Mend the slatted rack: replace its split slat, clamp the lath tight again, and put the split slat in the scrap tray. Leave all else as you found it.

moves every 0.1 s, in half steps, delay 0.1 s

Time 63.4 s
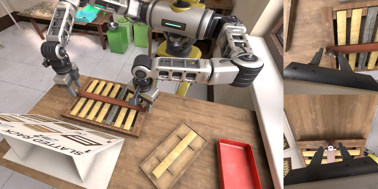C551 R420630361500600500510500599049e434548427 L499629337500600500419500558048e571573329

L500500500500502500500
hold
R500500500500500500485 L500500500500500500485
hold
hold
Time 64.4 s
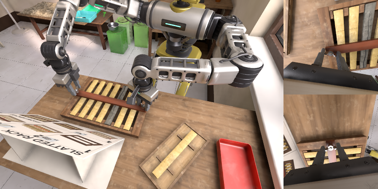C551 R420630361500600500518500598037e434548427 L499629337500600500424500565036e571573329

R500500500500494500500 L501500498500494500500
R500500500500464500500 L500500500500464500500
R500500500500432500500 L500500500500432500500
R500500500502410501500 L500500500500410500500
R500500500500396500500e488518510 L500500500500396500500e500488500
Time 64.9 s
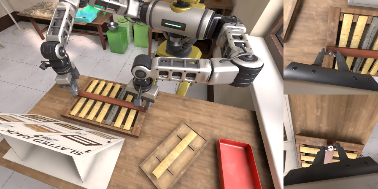C551 R420630361500600500482500598037e433549427 L499629337500600500406500534036e571573329

R499500502500392500500 L500500500500392500500
R499500502500392500500 L500500500500390500500
R500500500500390500500 L500500500500390500500
R500500500500390500500e491518507 L500500500500390500500
R499500502500390500500 L500500500500392500500
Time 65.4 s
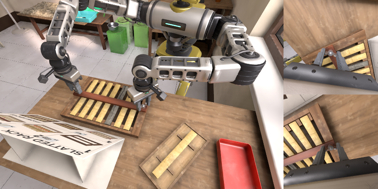C551 R420629361500600500406500535037e431552429 L500629337500600500423500436036e571571329

R499500502500390500500 L500500500500392500500
R499500502502392501500 L500500500501390498500
R500500500502392501500e492514504 L498500499501390498500e497488503
R500500500500390500500 L498500499500390500500
R500500500500392500500 L498500499500392500500
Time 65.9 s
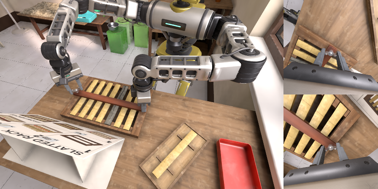C551 R420629361500600500422500437037e429556431 L500629337500600501516500401036e571569330

R500500500500402500500 L500500500500400500500
R500500500500416500500 L500500500500416500500
R500500500500450500500 L500500500500450500500
R500500500500482500500
hold
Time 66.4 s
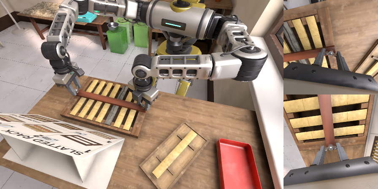C551 R420629361500600500482500402037e428558431 L499629337500600501577500436036e571567330

hold
R501500498500502500514 L501500498500500500512
R501500498500502500512
R500500500500500500500
hold
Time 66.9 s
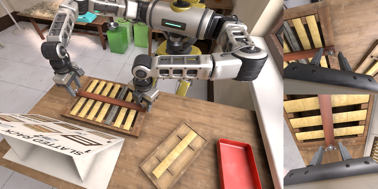C551 R420629361500600500482500402049e428558431 L500629337500600501577500436048e571567330

R500500500500506500500 L499500502500506500500
R500500500500534500500 L499500502500534500500
R500500500500568500500 L500500500500568500500
R500500500500592500500 L500500500500592500500
R500500500500604500500 L501500498500604500500
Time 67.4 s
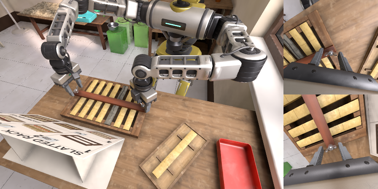C551 R420629361500600500449500414049e429557431 L499629337500600501549500413048e571568330

R500500500500608500500 L500500500499608502500
R500500500498608499500e505490498 L500500500499608502500e500500500
R500500500498608499500 L500500500500610500500
R500500500500610500500 L498498499500610500500
R501500498500610500500e507486492 L500500500500608500500
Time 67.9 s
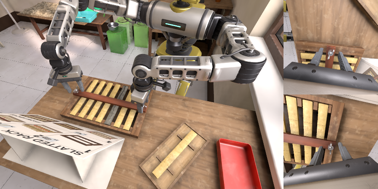C551 R420630361500600500400500499049e430553430 L499629337500600500450500413048e571569330

R500500500500608500500 L502500501500608500500
R499502502500608500500 L500500500500610500500
R500500500500610500500 L500502500500610500500
R501498498500610500500e505496498 L499502502500610500500
R500498500500606500500e499504502 L499500502500608500500
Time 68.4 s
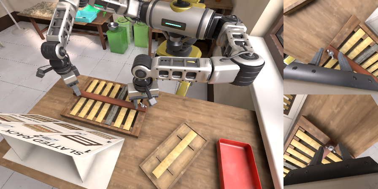C551 R420630361500600500441500580049e433548427 L500629337500600500401500489048e571571329

R499500502500598500500e499502502 L500500500500598500500
R500500500500584500500e497502501 L501500498500582500500
R500500500500550500500 L501500498500550500500
hold
R500500500500502500500
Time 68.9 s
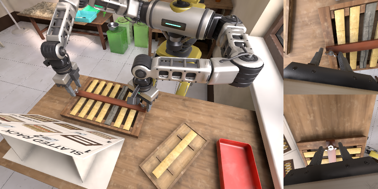C551 R420629361500600500518500598049e433549428 L499629337500600500424500564048e571573329

R500500500
R500500500500500500485 L500500500500500500485
hold
hold
hold
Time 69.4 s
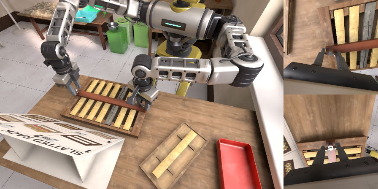C551 R420629361500600500518500598037e433549428 L499629337500600500424500564037e571573329

R500500500500494500500 L500500500500494500500
R500500500500464500500 L500500500500464500500
R500500500500432500500 L500500500500432500500
R498500499500410500500 L500500500500410500500
R498500499500396500500e489520507 L500500500500396500500
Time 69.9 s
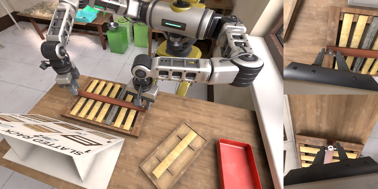C551 R420629361500600500482500598037e432550428 L499629337500600500406500534036e571572329

R498500499500392500500 L500500500500392500500e500490500
R498500499499392502500e492516505 L500500500500392500500
R499500497499390502500 L500500500500390500500e499492502
R500500500500390500500 L500500500500390500500
R500500500500390500500 L500500500500392500500
